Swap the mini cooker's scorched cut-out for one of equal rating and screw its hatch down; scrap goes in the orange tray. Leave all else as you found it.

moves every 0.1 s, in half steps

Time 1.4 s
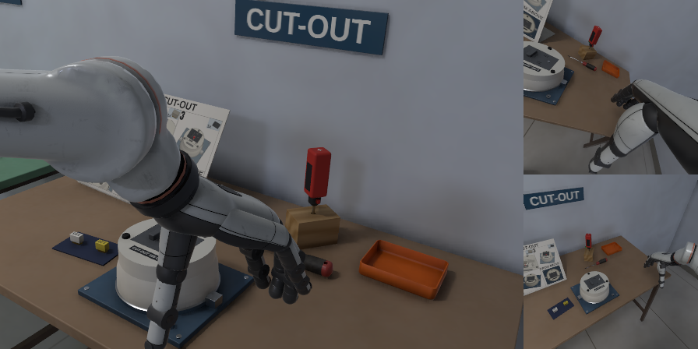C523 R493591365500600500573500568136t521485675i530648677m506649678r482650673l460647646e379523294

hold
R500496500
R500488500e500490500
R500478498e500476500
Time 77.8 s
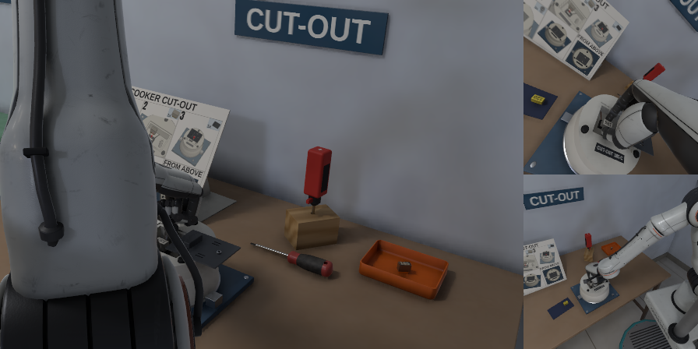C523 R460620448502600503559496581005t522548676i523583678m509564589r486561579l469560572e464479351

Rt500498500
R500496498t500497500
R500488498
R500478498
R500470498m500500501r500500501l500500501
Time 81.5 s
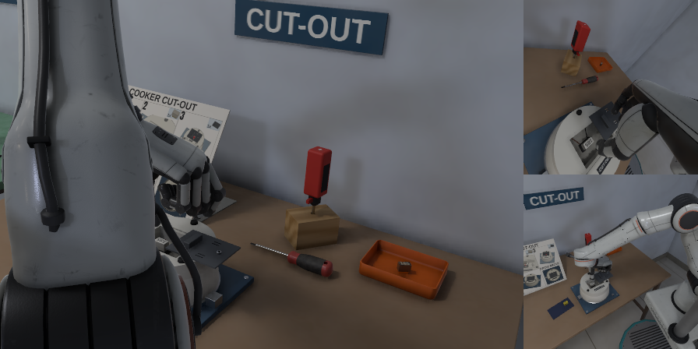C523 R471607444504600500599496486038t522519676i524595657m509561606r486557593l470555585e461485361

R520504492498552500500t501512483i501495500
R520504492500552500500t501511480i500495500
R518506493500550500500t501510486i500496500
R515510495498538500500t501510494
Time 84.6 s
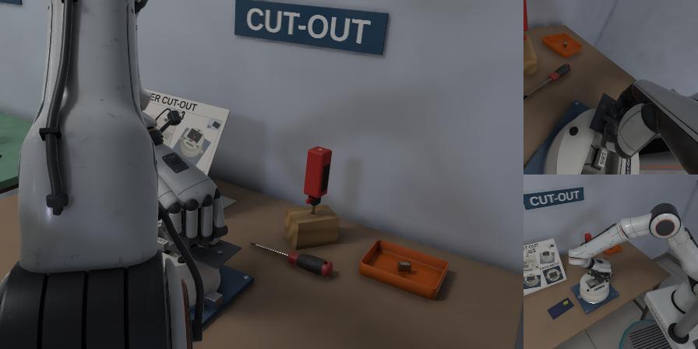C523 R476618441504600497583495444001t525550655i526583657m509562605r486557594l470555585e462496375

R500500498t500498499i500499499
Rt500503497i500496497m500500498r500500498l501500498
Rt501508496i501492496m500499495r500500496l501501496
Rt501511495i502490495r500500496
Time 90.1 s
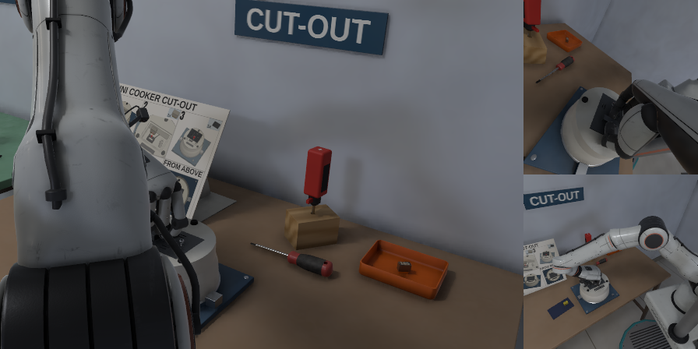C523 R458619448506600496580493441000t525551654i526581656m509564589r485561580l469560572e453506381

hold
hold
R500498498
hold
hold
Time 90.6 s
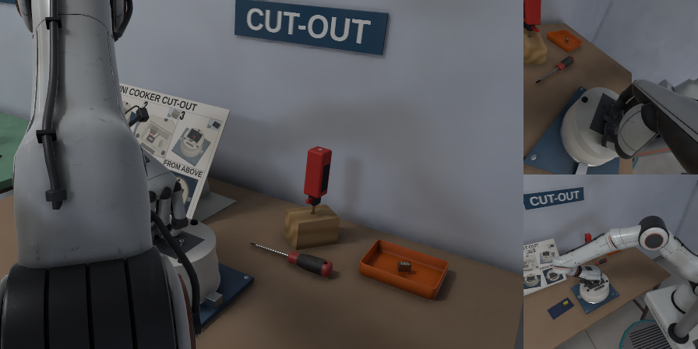C523 R458619448506600496580493441000t525551654i526581656m509564589r485561580l469560572e453506381

hold
Rt502509496i501491496
Rt501504498i500496498
Rt500499500i500501500
Rt500499500
Rt500498500i500502500
Rt500498500i500502500
Rt500495500i500505499m500500501r500500501l500500501
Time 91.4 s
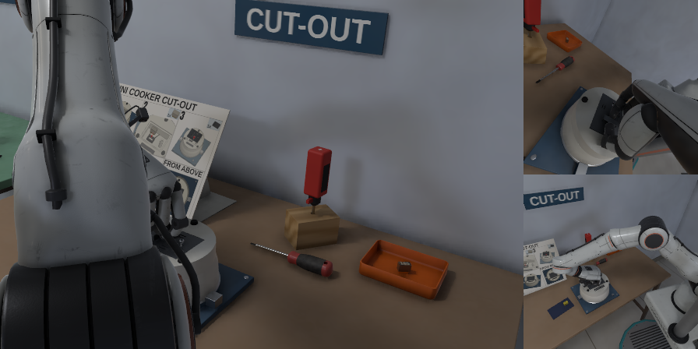C523 R458619448506600496580493441004t524549654i526584657m509564589r485561580l469560572e453506381

Rt500494501i499505500m500499507r500500504l500500504
Rt500494501m500499508r500499506l501497507
Rm500500508r500497510l502495506
Rt500497501m500500508l501497505
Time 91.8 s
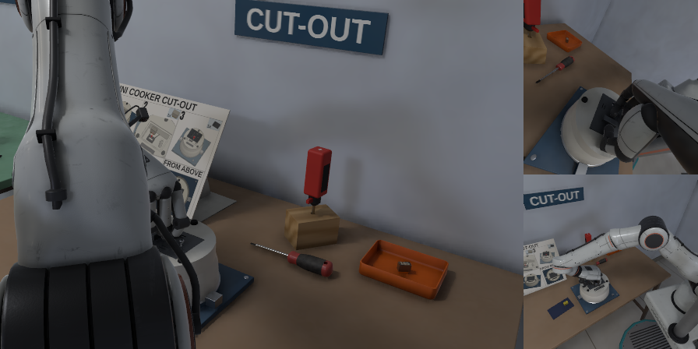C523 R458619448506600496580493441011t524544654i525589657m509563597r486559587l469557579e453506381

R500494498m500499507r500500503l501498504
R501484496m500498506r500500503
R501466496t500501500m500500503l501500503
R500446498t500502500m500500502
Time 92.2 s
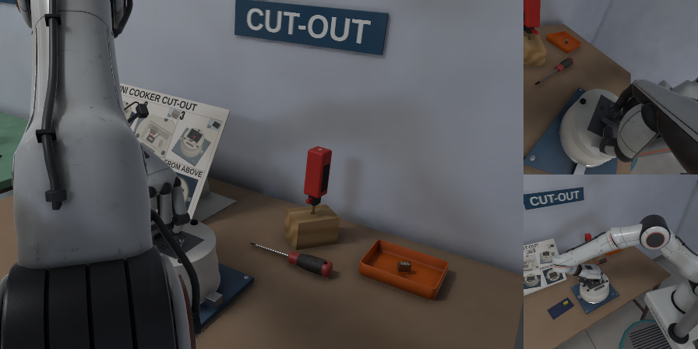C523 R458616447506600496580493441012t524542655i525589657m509561604r486558592l470555583e454504379

R500444500t500503500r500499502
R500454498
R501472496
hold
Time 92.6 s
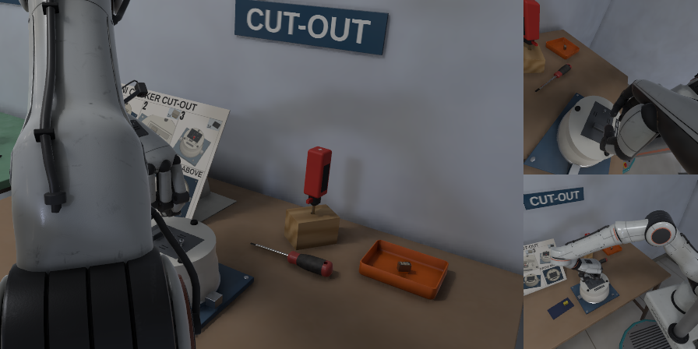C523 R458606448506600496580493441009t524545655i525589657m509562605r486557594l470555584e455500377

hold
hold
hold
Rt500497503i500502503m499500503
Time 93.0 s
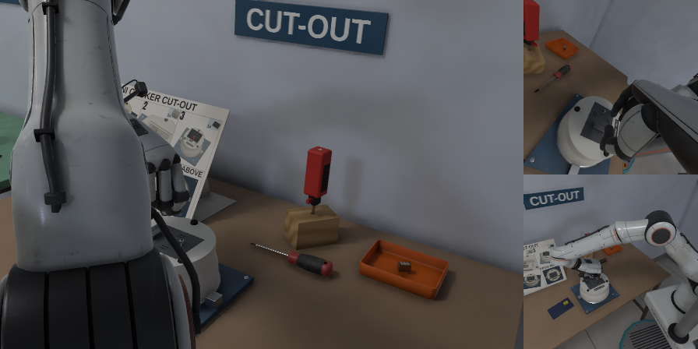C523 R458606448506600496580493441009t525545655i525589657m509562605r486557594l470555584e455500377

Rt500484515i497520517m499500521
Rt500464522i503542522m497523554
Rt501448516i504550514m497566566
Rt498463506i507535502m501583545
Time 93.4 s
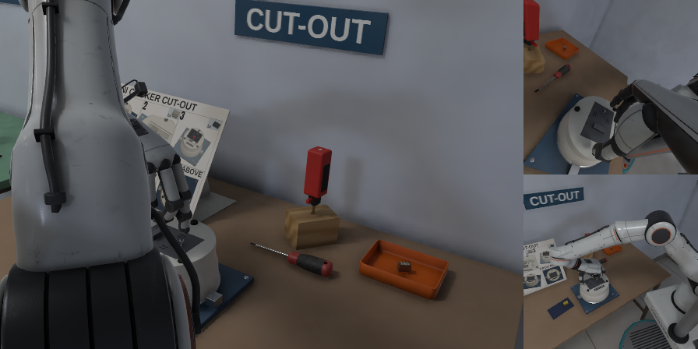C523 R458606448506600496580493441102t525499678i527640679m506604673r486557594l470555584e455500377

Rt497478498i507515498m503560516
Rt497491498i506504499m503528501
hold
hold
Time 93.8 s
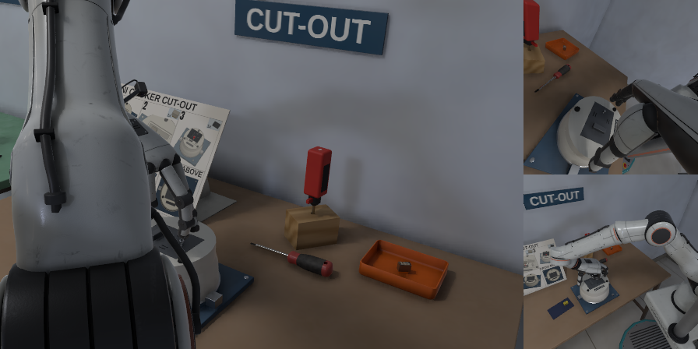C523 R458606448506600496580493441136t522485676i534648677m509648678r486557594l470555584e455500377

R513484507500494500500t500506501i500497501m500498500
R526470515500484502500t500512501i500491500m500492499
R542452525500472502500t500515501i500488501m500489500
R557442532500464502500t500512500i500490500m500489500
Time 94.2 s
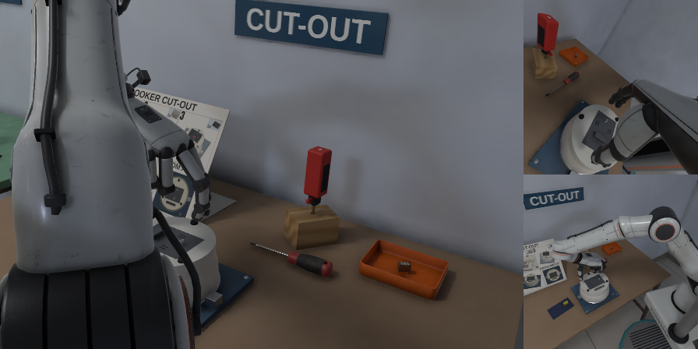C523 R465599452505600496589494454118t522499677i534637678m509639678r486557594l470555584e457497374

R568436540502460502500t500511500i500490500m500488500
R575438545502456502500t499512500i500490500m500488500
R580444548502454500500t500513500i500490500m500488500
R582452549502454500500t500511500i500490500m500488500
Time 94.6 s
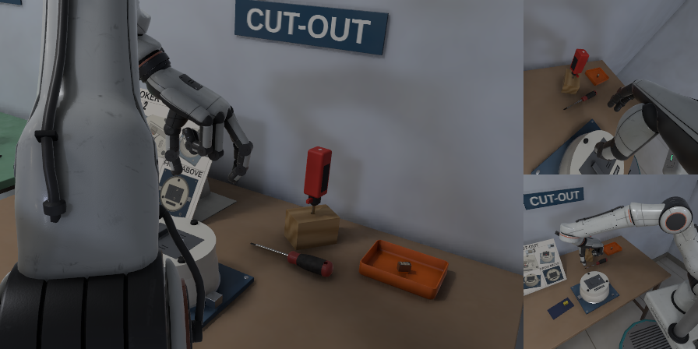C523 R481587462504600498599496486089t521514677i534624678m509624678r486557594l470555584e464490368

R584460551502454500500t500509500i500490500m500488500
R587464554502454500500t500508500i500490500m500488500
R587474554502456500500t500502500i500490500m500495500
R589480554504456501500t500501500i500495500m500495500
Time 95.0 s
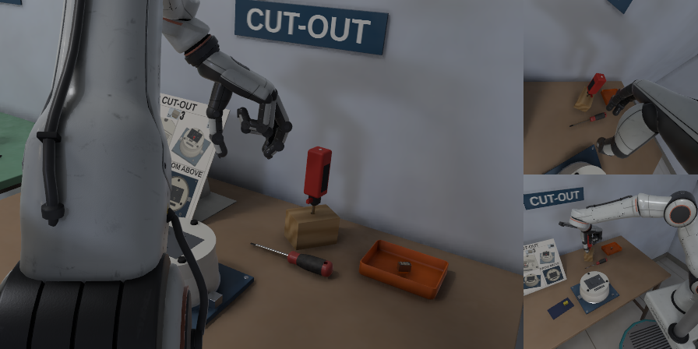C523 R500581474503600498598498520069t522522677i534611678m509612678r486557594l470555584e472487365

R591486555504456501500t500499500i500500499m500499500
R591492555504456501500t500505499i500499499m500496499r500500498l500500499
R593496557504456503500t500501500i500498500m500499500r501500500l500501500
R591498557506456503500t500504499i500497500m500497499r500500499
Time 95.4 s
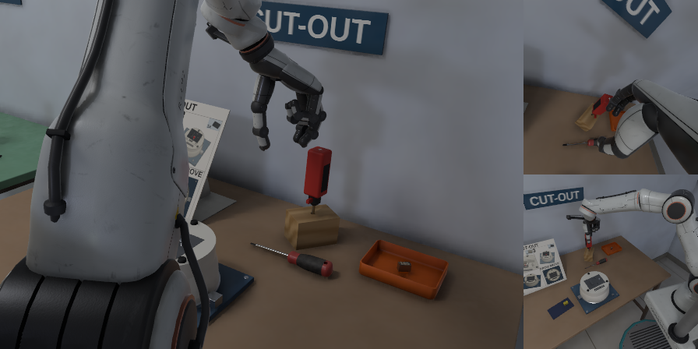C523 R519579487501600497586501551064t522524676i534609678m509609678r486557593l470556584e481488367

R589496554506460501500t500510499i500494500m500495499r500501497l501501497
R580496548506464501500t499500500i500500501m500501500r499500501l501500500
R564496537506470501500t500497501i500502500m500502501
R546496525506480501500i500503500r500500502l500499502
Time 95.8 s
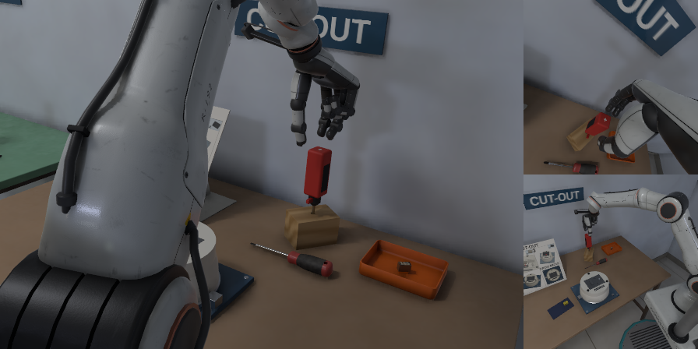C523 R534579497500600498570501571062t521525677i534609678m509609678r486557594l470556584e490493371

R526498513504488501500
R513498507t500499500
hold
hold
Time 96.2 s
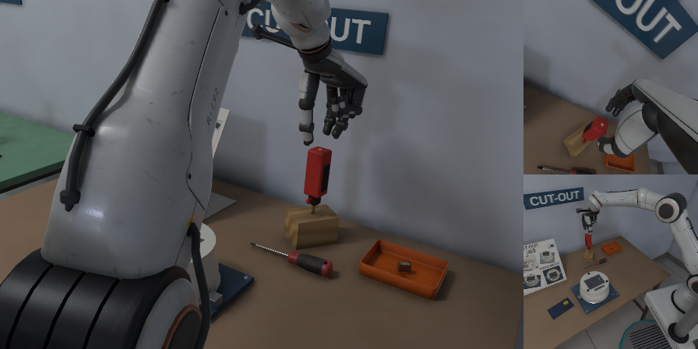C523 R537579498500600499567501574064t521524677i534609678m509609678r486557594l470555584e492494373

R500498498
hold
R500500498500498500500
R504516503498492502500
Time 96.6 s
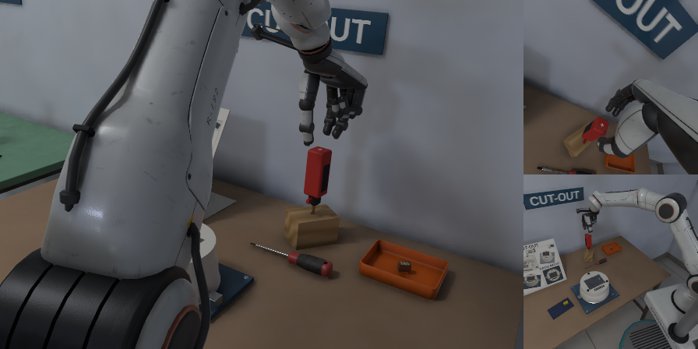C523 R537580499500600499566501575064t521524677i534609678m509609678r486557594l470555584e492494373

R508536510496486501500
R507556507496490501500
R502564498500496502500
R499566494
